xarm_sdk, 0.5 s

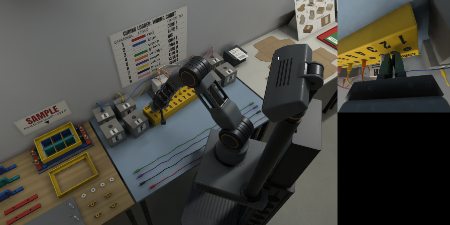R 507 -186 92, 33 -37 -87, 71 70 -2, 11. Base. Camera 79 667 1242, 24 -57 -78, -94 -34 -4
arm.set_servo_cartesian([507.3, -185.6, 92.0, -178.7, 29.6, 135.0])
arm.set_gripper_position(96)
base.move(0.0, 0.0, 0.0)

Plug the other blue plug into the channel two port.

arm.set_servo_cartesian([507.2, -185.6, 82.9, -178.7, 29.5, 135.1])
arm.set_gripper_position(1)
base.move(0.3, 0.0, 0.0)
